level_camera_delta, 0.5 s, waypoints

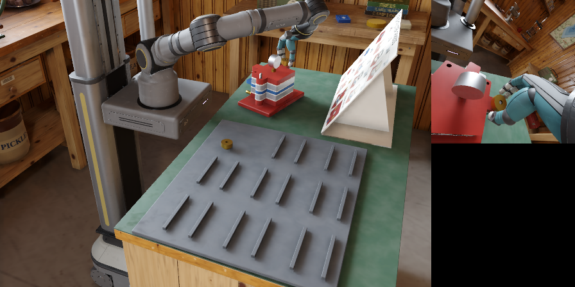R 225 533 1302, 0 100 0, -39 0 92, 42, tips 13 13 104, 18 67 106, 3 67 105. Base. Camera 657, 0 55 84, 100 1 0

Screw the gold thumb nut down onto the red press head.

R500500500500500500488t500508500i500491500m500492500 B500500500
